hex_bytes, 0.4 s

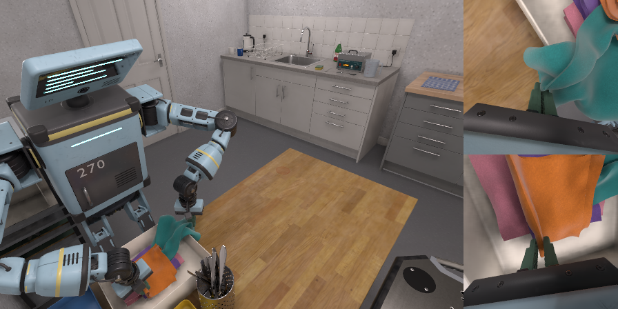R -339 844 479, 8 98 21, 69 -20 69, 13. L -205 828 751, 0 100 0, -100 0 8, 3. Base. Camera 1651, -2 54 84, 100 4 0

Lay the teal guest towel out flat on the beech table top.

8018017FA800800800E99800800800800800800F99800800800
